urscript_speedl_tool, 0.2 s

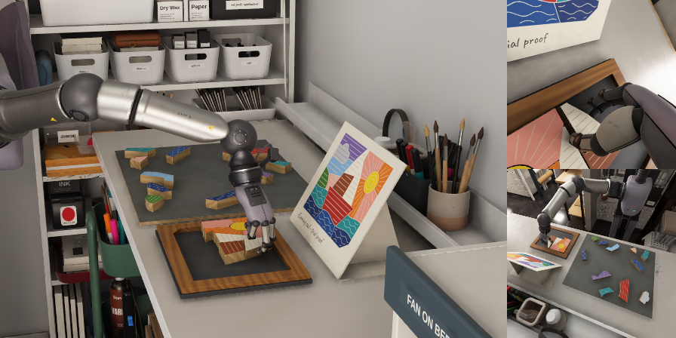R 8 638 1460, -13 95 27, 48 30 -83, 31, tips 13 17 105, 20 59 105, 6 62 105, -9 35 47. Base. Camera 675, 0 32 95, 100 0 0

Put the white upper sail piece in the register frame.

speedl(in_tool([0.000, 0.000, 0.000, 0.00, 0.00, 0.00]), a=5)
rq_move(133)
set_thumb([0.000, -0.008, 0.000])
set_index([0.000, 0.018, 0.000])
set_middle([0.000, 0.008, 0.000])
set_ring([0.000, -0.001, 0.010])
set_base([0.000, 0.000, 0.00])
